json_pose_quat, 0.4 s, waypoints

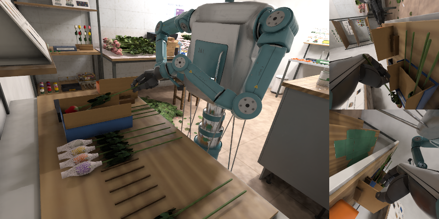R 316 -281 889, 97 0 -26, -2 100 -6, 28, tips 15 26 124, 21 68 126, 4 68 126. L 464 -61 957, 83 -4 -56, 5 100 1, 0, tips 14 -44 123, 22 -51 125, 4 -50 125. Base. Camera 767 604 1219, -51 -74 -43, -84 54 7
{"right": {"position": [0.316, -0.281, 0.889], "rotation": [0.609, -0.027, 0.792, -0.020], "gripper": 0.028, "thumb": [0.015, 0.026, 0.124], "index": [0.021, 0.068, 0.126], "middle": [0.004, 0.068, 0.126]}, "left": {"position": [0.464, -0.061, 0.957], "rotation": [0.470, 0.026, 0.882, -0.010], "gripper": 0.000, "thumb": [0.014, -0.044, 0.123], "index": [0.022, -0.051, 0.125], "middle": [0.004, -0.050, 0.125]}, "base": [0.000, 0.000, 0.000]}

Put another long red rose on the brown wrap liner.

{"right": {"middle": [0.004, 0.068, 0.125]}, "left": {"position": [0.461, -0.059, 0.905], "rotation": [0.391, 0.022, 0.920, -0.006], "thumb": [0.016, -0.049, 0.121], "index": [0.021, -0.046, 0.123], "middle": [0.004, -0.049, 0.124]}}
